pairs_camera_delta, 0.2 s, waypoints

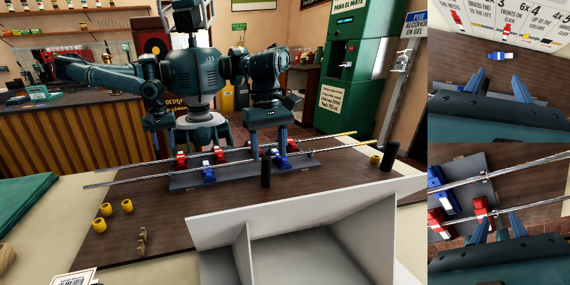R -186 12 738, 7 90 43, -98 14 -13, 43. L 140 28 495, 13 95 28, -98 16 -9, 58. Base. Camera 438, -7 -90 -43

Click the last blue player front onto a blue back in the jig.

R: position x=+0 y=+0 z=+0 | L: position x=+3 y=+40 z=+16 rotation rx=-3.5 ry=-12.0 rz=-4.0 | base forward=+0 left=+0 turn_left=+0.0
